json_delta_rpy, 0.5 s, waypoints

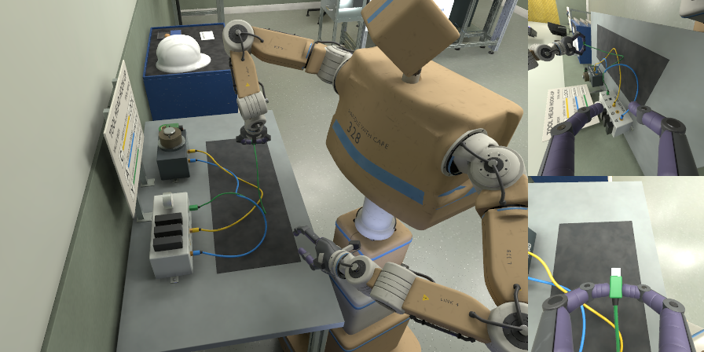R 214 -456 137, -22 -49 -84, -92 40 1, 10, tips 0 -14 129, 0 13 130. L 331 61 194, 11 -88 -45, -6 45 -89, 36, tips 0 26 146, 0 -26 146. Base. Camera 696 582 975, -34 -67 -66, -89 45 -1

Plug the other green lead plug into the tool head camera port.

{"right": {"position": {"x": 45.5, "y": -81.6, "z": -6.4}, "rotation": {"roll": -0.2, "pitch": -0.3, "yaw": 38.2}, "grip": 0.00, "thumb": {"thumb_x": 0.0, "thumb_y": 16.7, "thumb_z": -11.3}, "index": {"index_x": 0.0, "index_y": -25.1, "index_z": -17.4}}, "left": {"position": {"x": 0.1, "y": -0.4, "z": 0.1}, "rotation": {"roll": 0.1, "pitch": 0.0, "yaw": 0.0}, "thumb": {"thumb_x": 0.0, "thumb_y": -0.1, "thumb_z": 0.0}, "index": {"index_x": 0.0, "index_y": -0.7, "index_z": 0.1}}}
